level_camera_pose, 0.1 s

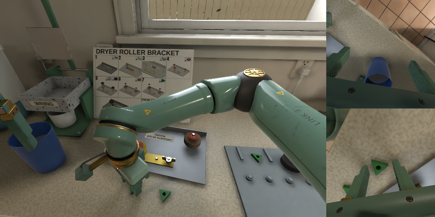R -87 409 211, 0 100 0, -73 0 69, 44. L -293 205 160, 0 100 0, -95 0 -31, 110. Base. Head -18 36. Camera 1330, 0 59 81, 100 0 0
R478602303500600500427500569044 L427551290500600500405500469110 B500500500 E500500

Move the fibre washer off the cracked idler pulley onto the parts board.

R478597303
